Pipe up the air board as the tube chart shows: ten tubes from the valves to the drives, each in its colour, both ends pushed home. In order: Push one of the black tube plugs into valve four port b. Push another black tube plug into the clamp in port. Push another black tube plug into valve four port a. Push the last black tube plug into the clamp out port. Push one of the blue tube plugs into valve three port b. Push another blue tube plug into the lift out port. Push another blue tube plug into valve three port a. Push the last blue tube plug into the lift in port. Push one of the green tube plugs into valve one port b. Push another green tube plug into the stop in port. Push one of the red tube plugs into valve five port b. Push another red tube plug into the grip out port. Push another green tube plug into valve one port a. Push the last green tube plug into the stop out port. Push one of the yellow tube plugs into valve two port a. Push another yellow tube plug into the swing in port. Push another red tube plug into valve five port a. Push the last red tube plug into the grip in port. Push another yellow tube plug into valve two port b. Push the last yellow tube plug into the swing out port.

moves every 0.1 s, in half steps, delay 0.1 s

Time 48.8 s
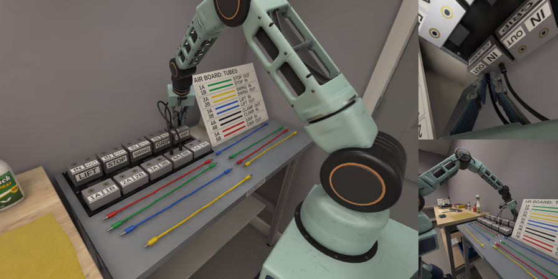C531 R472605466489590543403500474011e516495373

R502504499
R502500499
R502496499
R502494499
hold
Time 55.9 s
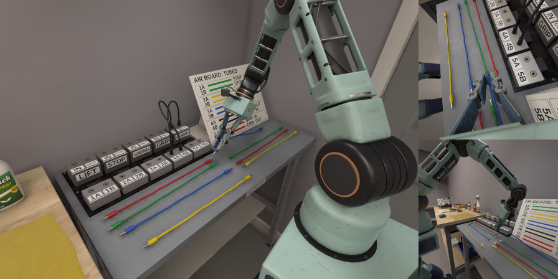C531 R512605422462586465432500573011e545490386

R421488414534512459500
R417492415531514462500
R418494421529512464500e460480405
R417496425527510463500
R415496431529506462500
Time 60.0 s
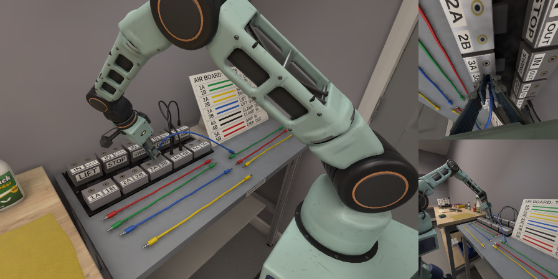C531 R458609409528588538421499561011e495499339

R502508500
R502504500
R502500500
R502498500
hold
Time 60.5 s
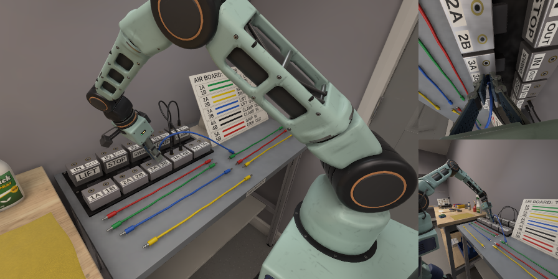C531 R458609409528589537421499561011e496498339

hold
R500498500500500500510
R500498500500500500509
hold
hold
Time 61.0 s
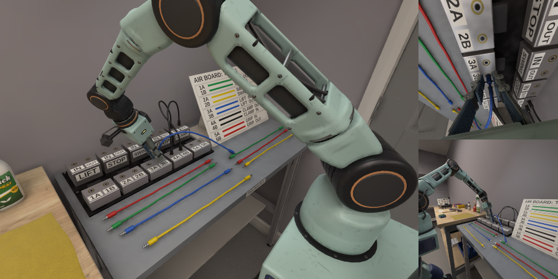C531 R459609409528589537421499561020e496498339

R499496498
R493476486500496500500
R493456476497488503500
R510448474490472506500
R529448480484456507500
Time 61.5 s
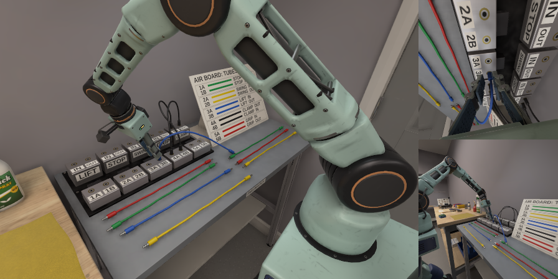C531 R458603406524590537417499556020e499494337

R546456488482446508500
R554464496480442508500
R557472501476440505500
R558476507477440501500
R559480512478442497500
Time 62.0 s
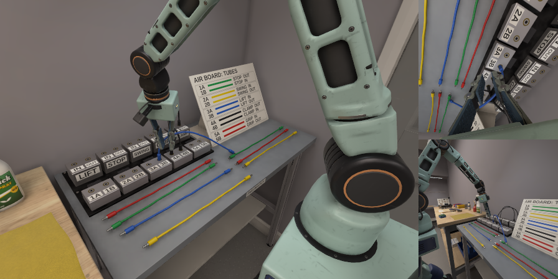C531 R471593404501597526400500506020e524475341

R561482512477440495500
R560486516477440493500
R557490521478440491500
R556494525478440489500
R559500528480440487500
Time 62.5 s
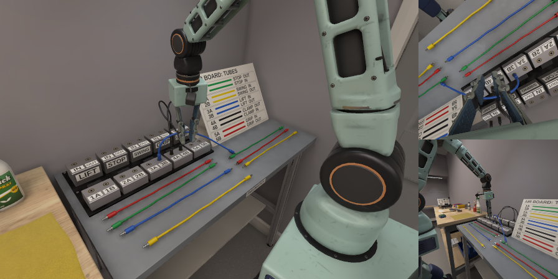C531 R488589408499600505412501452020e539471350

R560504534483440486500
R559506538486440482500
R558512540486440480500
R556516542488442479500
R555522546491442477500
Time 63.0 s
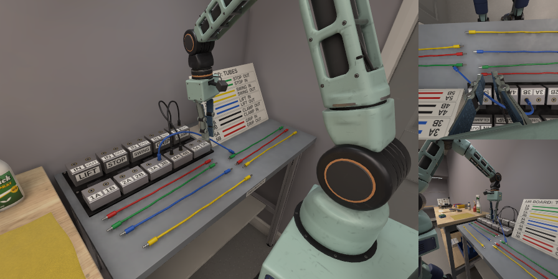C531 R504591418516598493452501412020e538475361

R555528547495440478500
R551534547497440477500
R547538544499442477500
R542542540503442478500
R539544536504446481500
